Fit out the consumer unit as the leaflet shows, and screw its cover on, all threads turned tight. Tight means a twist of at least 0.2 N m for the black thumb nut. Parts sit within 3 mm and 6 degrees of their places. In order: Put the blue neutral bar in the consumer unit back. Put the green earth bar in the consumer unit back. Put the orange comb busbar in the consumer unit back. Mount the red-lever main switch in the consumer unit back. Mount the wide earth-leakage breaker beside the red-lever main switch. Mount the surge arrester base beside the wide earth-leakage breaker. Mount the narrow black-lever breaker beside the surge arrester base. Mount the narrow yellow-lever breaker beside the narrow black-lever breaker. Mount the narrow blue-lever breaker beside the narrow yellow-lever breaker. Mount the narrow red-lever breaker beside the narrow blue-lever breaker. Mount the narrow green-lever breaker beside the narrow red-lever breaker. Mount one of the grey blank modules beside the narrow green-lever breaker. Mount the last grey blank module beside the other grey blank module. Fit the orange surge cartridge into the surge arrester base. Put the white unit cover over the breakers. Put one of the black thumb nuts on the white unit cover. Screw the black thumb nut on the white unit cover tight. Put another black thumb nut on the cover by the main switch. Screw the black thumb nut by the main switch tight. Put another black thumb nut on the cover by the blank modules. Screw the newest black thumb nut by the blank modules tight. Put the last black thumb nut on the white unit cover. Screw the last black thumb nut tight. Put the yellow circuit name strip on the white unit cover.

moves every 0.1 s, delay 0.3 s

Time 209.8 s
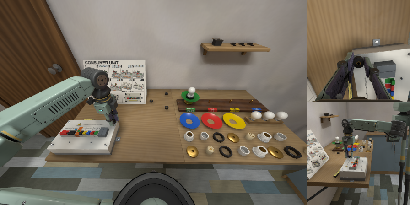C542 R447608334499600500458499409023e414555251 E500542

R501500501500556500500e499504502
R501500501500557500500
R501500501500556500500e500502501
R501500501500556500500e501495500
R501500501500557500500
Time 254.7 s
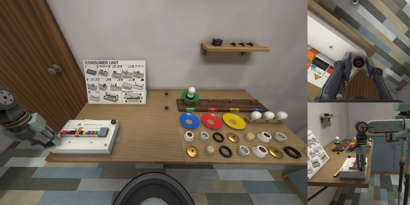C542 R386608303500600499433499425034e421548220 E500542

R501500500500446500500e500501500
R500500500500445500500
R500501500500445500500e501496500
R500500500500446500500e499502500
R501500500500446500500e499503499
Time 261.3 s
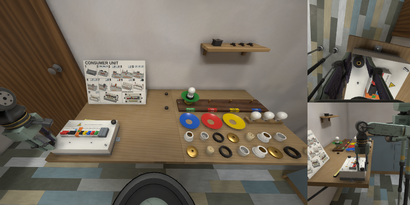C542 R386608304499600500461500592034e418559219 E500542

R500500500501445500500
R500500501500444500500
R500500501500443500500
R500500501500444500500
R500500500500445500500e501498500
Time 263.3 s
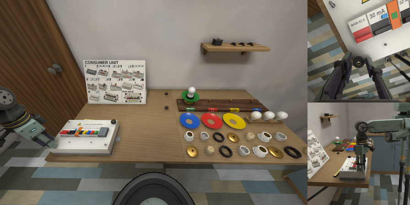C542 R386608304500600500599500488034e421548220 E500542

R500500500500500500466
hold
hold
hold
hold
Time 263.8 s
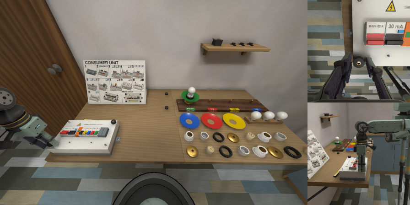C542 R386608304500600500600500500030e420550220 E500542

hold
R500500500500504500500
R500500500500523500500
R500500500500544500500
R500500500500554500500
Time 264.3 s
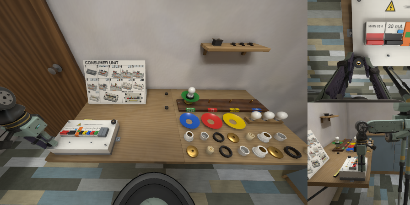C542 R386608304500600500600500498024e420550220 E500542

R500500500500555500500
R500500500500557500500
R500500500500557500500
R500500500500557500500
R500500500500557500500
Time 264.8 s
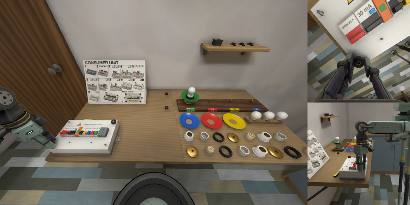C542 R386608303500600500567500426024e419555220 E500542

R500500500500555500500e497513501
R500500500500556500500
R500500500500556500500
R500500501500557500500
R500500501500557500500e501494500
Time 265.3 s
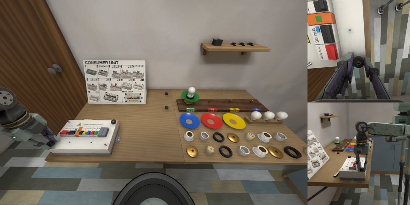C542 R386607303500600500462499408024e417561220 E500542

R500500501500557500500
R500500501500555500500
R500499501500557500500
R500499501500556500500e500498500
R500499501500557500500e502492499
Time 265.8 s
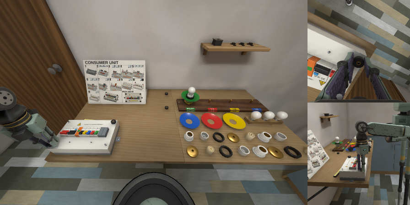C542 R386608303499600500403499475024e417562220 E500542

R500499501500556500500
R500499501500557500500
R500499501500556500500
R500499501500556500500e501495500
R500499501500557500500e502492500
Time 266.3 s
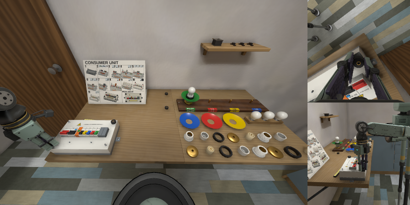C542 R386608304500600500437500577024e417563220 E500542

R500499501500556500500
R500499501500557500500
R500499501500556500500
R500499501500556500500
R500499501500552500500
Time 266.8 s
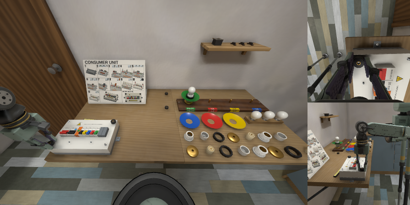C542 R386607304500600500524500597024e417563220 E500542

R500499501500534500500
hold
hold
hold
R499499501500500500515
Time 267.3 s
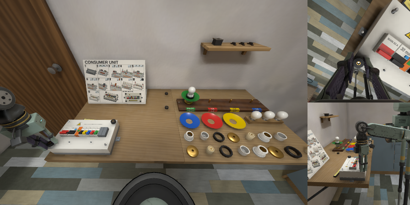C542 R386607304500600500587500550024e416566220 E500542

R499499501500500500510
R500499500
hold
R500500499500487500500
R500500500500465500500
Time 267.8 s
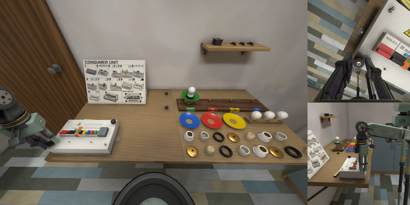C542 R386607304500600500587500549039e416566221 E500542

R500500500500449500500
R500500500500445500500
R500500500500444500500
R500500500500444500500
R500500500500443500500
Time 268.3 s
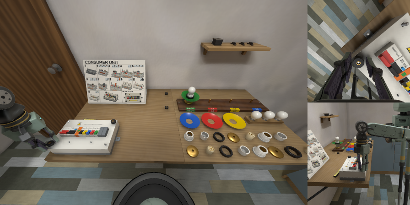C542 R386607304500600500550500587034e416563220 E500542

R500500499500443500500
R500500499500444500500
R500500500501443500500
R500500500500443500500
R499500500500444500500
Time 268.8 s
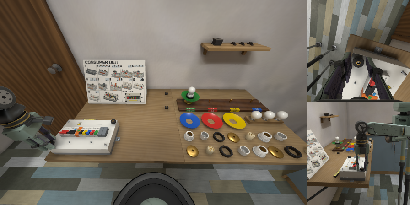C542 R386607304500600500452500588034e418558220 E500542

R500500501500444500500
R500500500500445500500
R501499500500443500500
R501500500500444500500
R501500500500444500500e501494500
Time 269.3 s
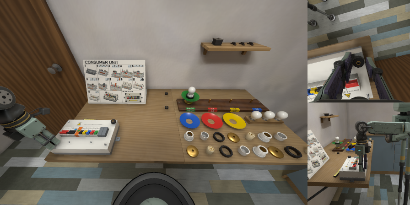C542 R386607304500600500400500504034e419552220 E500542

R500500500500443500500e500499500
R500500500500444500500
R500500500500444500500e500500500
R500499500500444500500e499502499
R500501500500444500500
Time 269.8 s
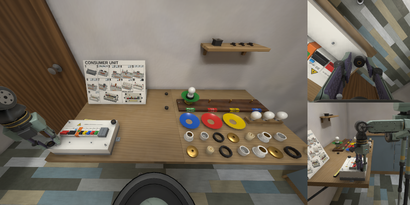C542 R386608304500600499445500416034e421549220 E500542

R500501500500445500500e500500500
R500500500500444500500e499503500
R500500500500444500500
R500499500500443500500e499502500
R500499500500443500500
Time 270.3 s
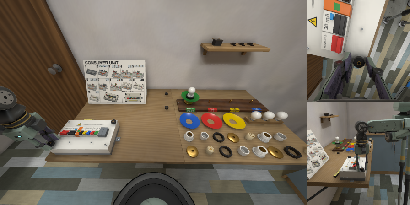C542 R386608304501600500543500410034e420549220 E500542

R500501500500445500500e502495501
R500500499500456500500
R500500500500477500500
hold
hold
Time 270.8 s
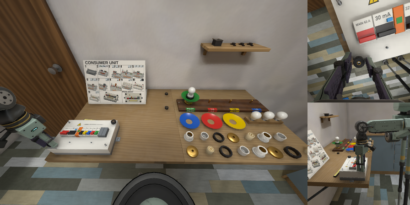C542 R386608304500600500599500488034e421547220 E500542

R500500500500501500466
hold
hold
hold
hold
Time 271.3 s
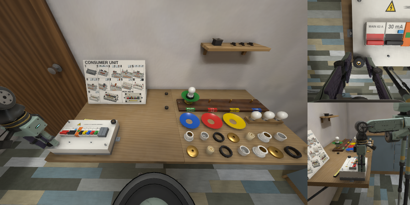C542 R386607304500600500600500500027e421546220 E500542

hold
R500500500500512500500
R500500500500534500500
R500500500500551500500
R500500500500556500500
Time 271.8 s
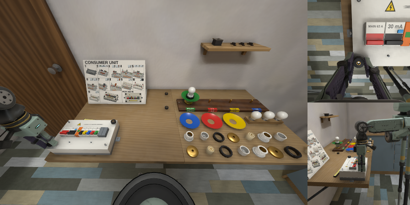C542 R386607304500600500600500494024e421547220 E500542

R500500500500555500500
R500499500500556500500
R500499500500557500500
R500499500500556500500
R500499500500557500500
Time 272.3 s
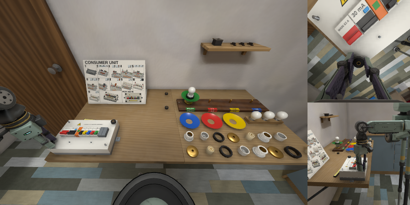C542 R386608303500600500559500419024e419553220 E500542

R500499501500556500500
R500499501500557500500
R499499501500556500500
R499499501500557500500
R500499501500556500500e497512501
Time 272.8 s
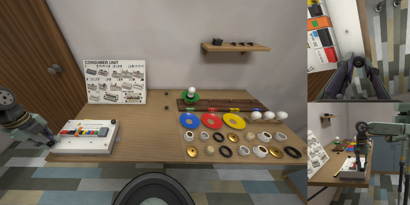C542 R386608303500600499462499408024e418559220 E500542

R500499501500555500500e500501500
R500499501501556500500e501494499
R500499501501556500500
R500499501500556500500
R500499501500556500500
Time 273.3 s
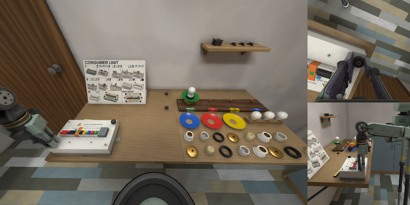C542 R386608303499600499401499486024e417561220 E500542

R500499501500555500500e502495500
R500499501500557500500
R501499501500556499500
R501499501500557499500
R501498501500555500500e501494500
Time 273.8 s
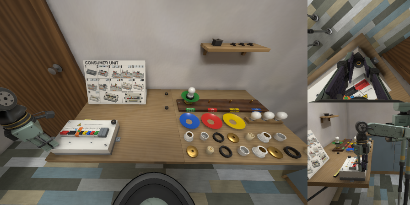C542 R386607304499600500436499577024e417561220 E500542

R501498501500555500500e502489499
R501499501500556500500
R500499500500557499500
R500499500500557499500
R500499500500544500500
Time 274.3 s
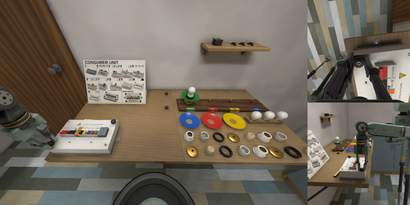C542 R386608304500600500533500595024e417562220 E500542

R500499500500523500500
hold
hold
hold
hold
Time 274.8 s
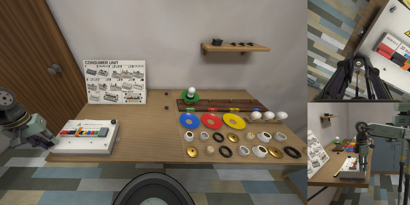C542 R386608304501600500587499550024e416565220 E500542

R500498500
hold
hold
R500498500500500500514
R500498500500500500510
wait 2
R500500500500488500500
R500500500500468500500
R500500500500452500500
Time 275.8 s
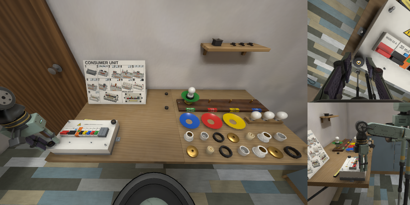C542 R386607304501600500587499550034e416565220 E500542

R500501500500447500500
R500500500500447500500
R500500500500447500500
R500500499500446500500
R500500500500446500500
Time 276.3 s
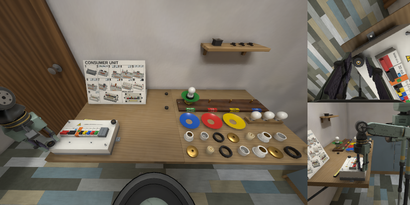C542 R386607304500600500525500597034e417561220 E500542

R500499500500446500500
R500500500500446500500e504486499
R500500500500446501500
R500500500500446500500
R500500500500447500500
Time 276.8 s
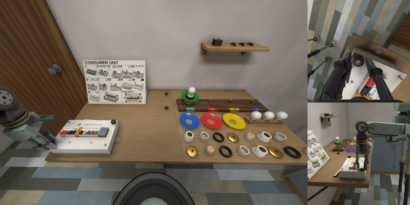C542 R386608304500600500441500581034e418556220 E500542

R500500500500447500500
R500499500500447500500
R500500500500447500500e501500499
R500500500500446500500
R500500500500446500500e501497500
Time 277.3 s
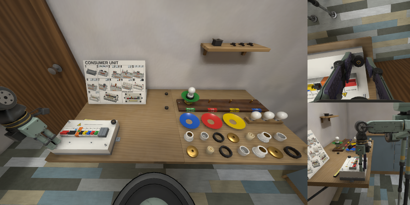C542 R386608304500600500400500497034e420549220 E500542

R500499500500445501500e499502499
R500500500500446500500
R500501500500447500500e502496500
R500500500500446500500e500502500
R501500500500446500500
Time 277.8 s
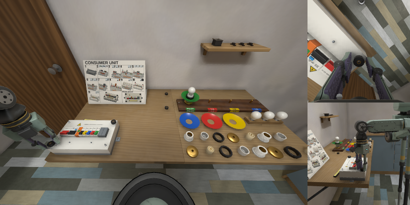C542 R386608304500600499448499415034e420549220 E500542

R500500500500447500500e501496500
R500499500500458500500e500500500
R500500500500478500500
hold
hold
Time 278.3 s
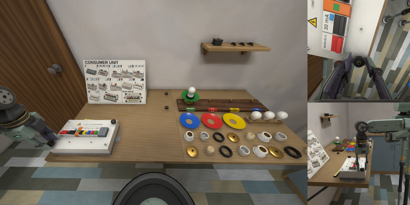C542 R386607304500600500540499408034e421548220 E500542

R500500500500501500466
hold
hold
hold
hold
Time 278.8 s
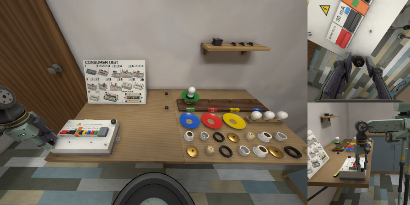C542 R386607304500600500550499413028e421548220 E500542

hold
R500499500500512500500
R500499500500533500500
R500499500500550500500
R500499501500556500500
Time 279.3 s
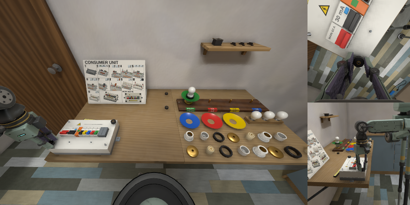C542 R386607303500600499548499412024e420549220 E500542

R500499501500556500500
R500499501500556500500
R500499501500556500500
R500499501500557500500
R500499501500557500500
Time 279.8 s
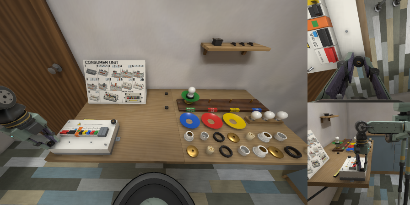C542 R386607303500600499452499412024e419555220 E500542

R500499501501556499500
R500499501501555499500
R500499501500556500500
R500499501500552500500
R500499500500540500500e500498499
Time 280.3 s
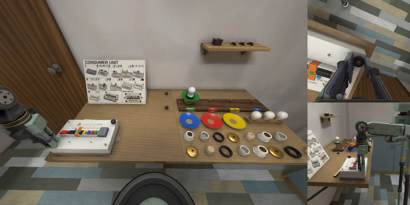C542 R386607303500600500400500494024e417560220 E500542

R500499500500528500500e502491498
R500499500500519500500
R500499500500513500500
R500499500500509500500
R500500500500506500500
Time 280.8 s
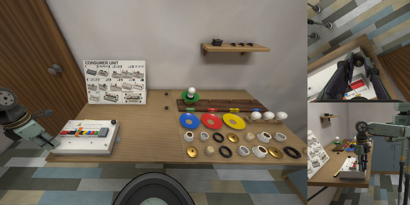C542 R386608304499600500416499554024e417561220 E500542

R500500500500504500500
hold
hold
hold
hold
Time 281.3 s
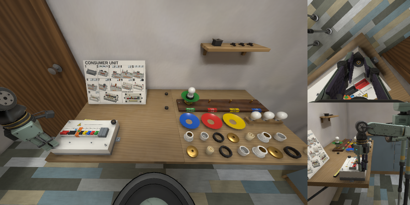C542 R386608304499600500423499564024e417561220 E500542

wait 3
R500501500500512500500
R500501500500523500500
R500500500500522500500
R500500500500516500500
R500500500500510500500
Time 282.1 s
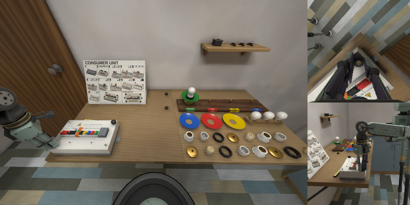C542 R386608304499600500434499575024e417562220 E500542

R500500500500506500500
R500500500500504500500
R500500500500503500500
hold
hold
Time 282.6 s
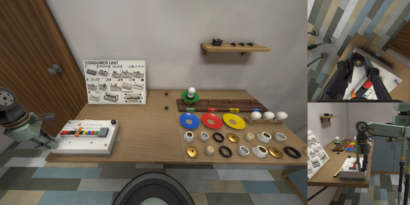C542 R386608304499600500447499585024e417563220 E500542

R500500500500513500500
R500501500500523500500
R500501500500522500500
R500501500500515500500
R499500500500509500500
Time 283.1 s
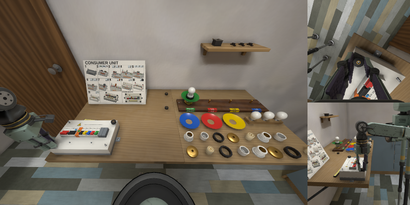C542 R386608304499600500463499593024e416564220 E500542

R499500500500506500500
R499500500500504500500
R500500500500503500500
hold
hold
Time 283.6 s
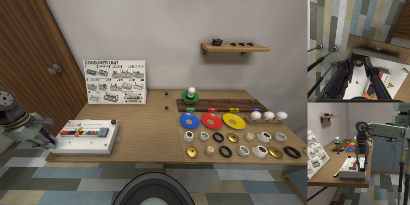C542 R386608304500600500478500598024e416564220 E500542

R500500500500500500515
R500500500500500500511
hold
hold
hold
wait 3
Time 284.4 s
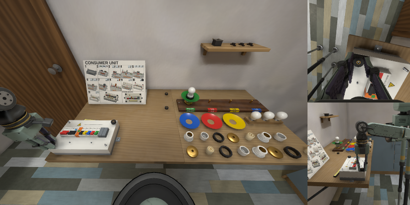C542 R386608304500600501480499598029e416564220 E500542

R500498500
R500485500e505479500
R500473500
R500477499e505479501
R500492500
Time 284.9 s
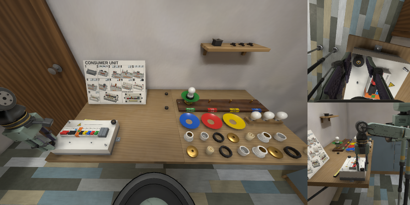C542 R386606304500600500480500598035e417561220 E500542

hold
hold
R509496504500493500500
R520492509500486500504
R531492515500483500500
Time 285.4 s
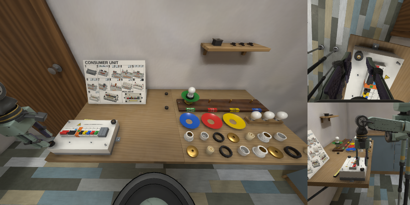C542 R386600304500600500480500598035e418556220 E500542

R538495518500482500500
R541497519500483500500
R543498520500483500500
R542499521500483500500
R543499521500483499500
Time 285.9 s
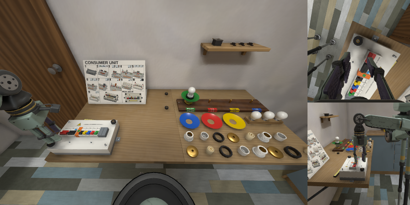C542 R400597310499600500455499589039e419550223 E500542

R542500521500483499500e498494519
R543501522500483499500e495501523
R543501524501482500500
R543501524501482500500e497499529
R542501523500483499500e496503532
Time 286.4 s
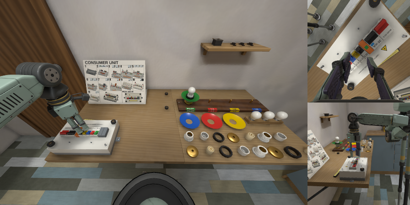C542 R422597321499600500430500571039e418546233 E500542

R541501522500483499500
R541500521500482500500e501499533
R542499520500482500500e501503535
R541500521501483499500e503502536
R541500523501483500500e504504539
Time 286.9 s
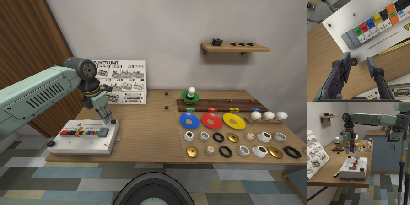C542 R445597334499600500411499545039e418545250 E500542

R542502523500483500500
R544503523500483499500e511498541
R542503522501483499500e511505541
R542505522501483500500
R541506522500483500500e518498538
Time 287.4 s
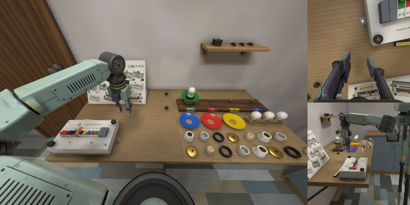C542 R467597345499600499401499515039e421545271 E500542

R541505523500482500500e519503540
R540507523501483500500e519511540
R539510524501483500500
R540511524500483499500
R540511523501483499500
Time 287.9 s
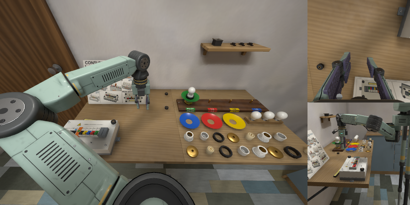C542 R489600357499600499401499483039e430547293 E500542

R538512522501483500500
R537515521501483500500
R536522521501486500500
R533528519501490500500
R524529514
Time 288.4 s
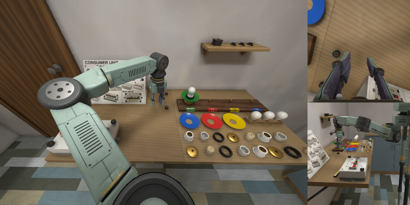C542 R512607371499600499413499451039e445547310 E500542

R513528509
R505522504
R502516501
R501509499
hold
